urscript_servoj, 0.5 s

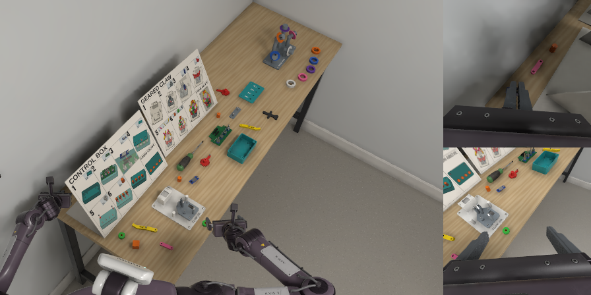R joints 52 104 -76 130 -22 -25 -75, 460 -389 149, 71 -3 -71, -4 -100 0, 110. L joints 33 33 -36 80 -29 -41 -120, 697 202 58, 72 -10 -69, -14 -99 0, 3. Torso joints 731. Base. Camera -311 -31 1674, 57 -22 -79, -19 -97 13
servoj([0.9046, 1.8223, -1.3334, 2.2772, -0.3862, -0.4409, -1.3143]) # right
rq_move(0) # right
servoj([0.5832, 0.5689, -0.6317, 1.3995, -0.5012, -0.7174, -2.0908]) # left
rq_move(248) # left
set_torso([0.731])
set_base([0.000, 0.000, 0.0000])

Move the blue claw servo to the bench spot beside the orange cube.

servoj([0.9068, 1.8248, -1.3305, 2.2789, -0.3913, -0.4386, -1.3111]) # right
servoj([0.4138, 0.7296, -0.5533, 1.6582, -0.5904, -0.6621, -2.0342]) # left
rq_move(254) # left
set_torso([0.729])
